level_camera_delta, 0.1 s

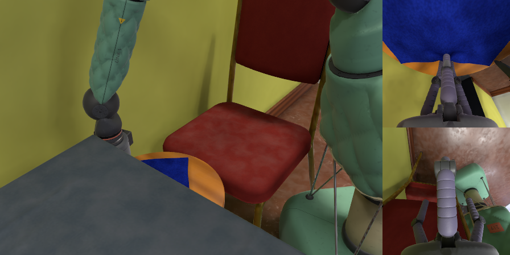R 428 442 1245, 0 100 0, 100 0 8, 102. L -216 616 659, -1 100 0, 54 1 -84, 6. Camera 1118, -3 56 83, 100 6 0

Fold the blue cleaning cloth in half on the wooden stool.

R500500500500500500500 L533483500500500500499
